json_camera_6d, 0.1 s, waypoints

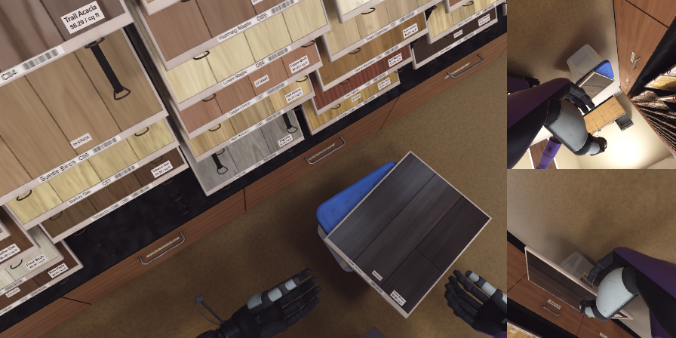R 729 374 1585, -69 -71 14, -9 27 96, 63, tips 26 38 217, 37 127 219, 7 127 219, -22 128 213, -48 131 191. L 140 334 1382, 73 -60 -32, -44 -6 -89, 97, tips 27 -20 218, 37 -144 220, 7 -143 220, -22 -145 213, -48 -148 191. Camera 1899, 0 -36 -93
{"right": {"position": [0.729, 0.374, 1.585], "rotation": [0.718, -0.649, 0.251, -0.088, 0.273, 0.958], "gripper": 0.063, "thumb": [0.026, 0.038, 0.217], "index": [0.037, 0.127, 0.219], "middle": [0.007, 0.127, 0.219], "ring": [-0.022, 0.128, 0.213], "little": [-0.048, 0.131, 0.191]}, "left": {"position": [0.140, 0.334, 1.382], "rotation": [-0.516, -0.797, 0.315, -0.444, -0.065, -0.893], "gripper": 0.097, "thumb": [0.027, -0.020, 0.218], "index": [0.037, -0.144, 0.220], "middle": [0.007, -0.143, 0.220], "ring": [-0.022, -0.145, 0.213], "little": [-0.048, -0.148, 0.191]}}

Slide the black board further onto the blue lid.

{"right": {"position": [0.727, 0.369, 1.578], "rotation": [0.712, -0.659, 0.240, -0.103, 0.241, 0.965], "gripper": 0.064, "thumb": [0.027, 0.038, 0.217], "index": [0.037, 0.127, 0.219], "middle": [0.007, 0.128, 0.219], "ring": [-0.022, 0.128, 0.213], "little": [-0.048, 0.130, 0.191]}, "left": {"position": [0.134, 0.324, 1.385], "rotation": [-0.544, -0.783, 0.302, -0.457, -0.025, -0.889], "gripper": 0.097, "thumb": [0.027, -0.020, 0.218], "index": [0.036, -0.144, 0.220], "middle": [0.007, -0.143, 0.219], "ring": [-0.022, -0.145, 0.213], "little": [-0.048, -0.148, 0.191]}}
